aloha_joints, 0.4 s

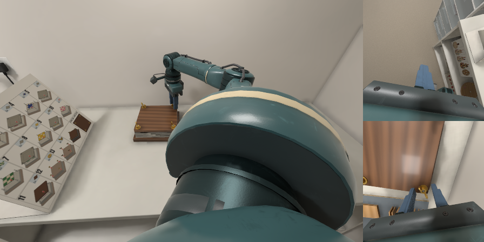R joints 32 77 -29 63 79 -89 -69, 383 -648 82, 0 1 -100, 75 -66 0, 40. L joints 95 67 -88 128 -103 83 62, 428 251 203, 37 -1 -93, -1 -100 0, 0. Torso joints 364. Base. Head -64 40. Camera 66 -77 521, 33 -69 -64, -90 -43 0
[1.659, 1.164, -1.534, 2.233, -1.805, 1.453, 1.077, 0.00, 0.565, 1.341, -0.504, 1.102, 1.372, -1.549, -1.200, 0.37, 0.364, 0.000, 0.000, 0.000, -1.122, 0.699]

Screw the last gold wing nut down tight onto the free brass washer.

[1.659, 1.164, -1.534, 2.233, -1.805, 1.453, 1.077, 0.00, 0.565, 1.340, -0.504, 1.102, 1.373, -1.549, -1.203, 0.24, 0.364, 0.000, 0.000, 0.000, -1.121, 0.699]
